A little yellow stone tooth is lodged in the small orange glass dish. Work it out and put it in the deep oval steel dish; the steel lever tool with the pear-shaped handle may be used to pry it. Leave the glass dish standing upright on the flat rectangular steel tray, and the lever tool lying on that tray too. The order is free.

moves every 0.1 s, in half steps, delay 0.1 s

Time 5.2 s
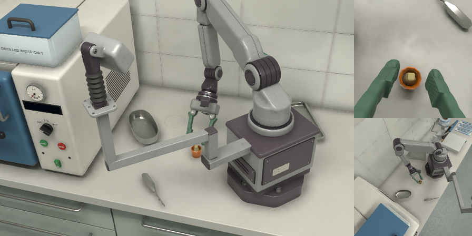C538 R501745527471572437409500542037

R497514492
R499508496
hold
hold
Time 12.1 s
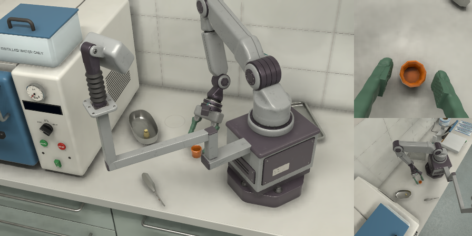C538 R502751528461575447419500558054

R496512495
hold
hold
R498500501
hold
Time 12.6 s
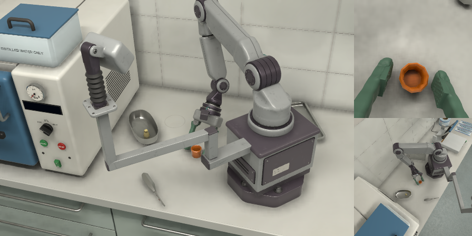C538 R501754527461575447419499558054

R500500500500500500473
hold
hold
hold
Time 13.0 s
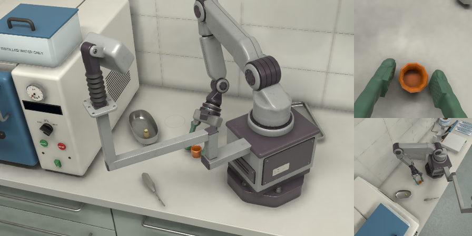C538 R501754527461575447419499558039

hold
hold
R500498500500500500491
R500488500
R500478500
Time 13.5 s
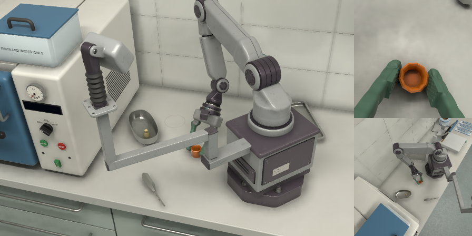C538 R501753527461575447419499559033

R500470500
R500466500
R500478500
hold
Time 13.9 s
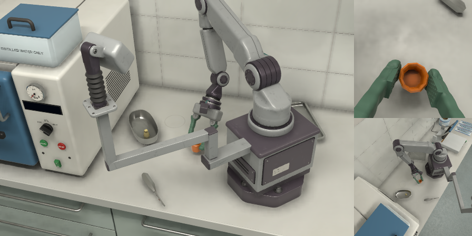C538 R501747527461576447419499558034

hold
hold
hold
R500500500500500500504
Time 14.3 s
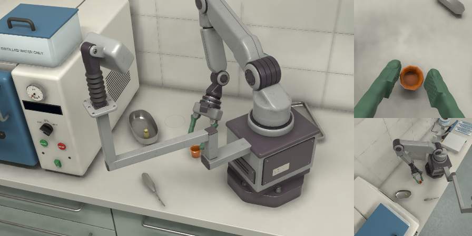C538 R501747527461575447419499558034

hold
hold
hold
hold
